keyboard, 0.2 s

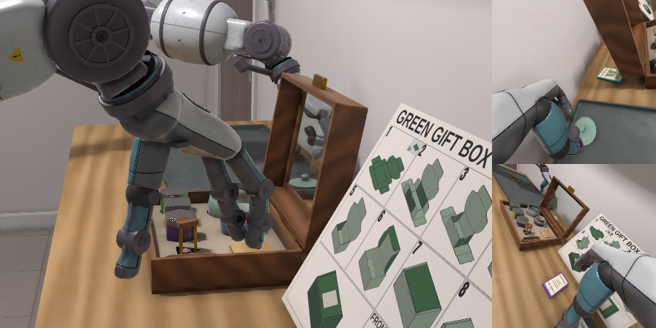R -52 259 671, 0 100 0, 74 0 67, 119, tips 21 -14 152, 30 130 154, 6 130 155. L 129 359 1420, -1 100 -1, -83 0 56, 15, tips 24 -32 133, 26 -81 135, 8 -54 93. Base. Camera 423, 0 26 97, 100 -1 0

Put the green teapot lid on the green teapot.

L> f18 x1
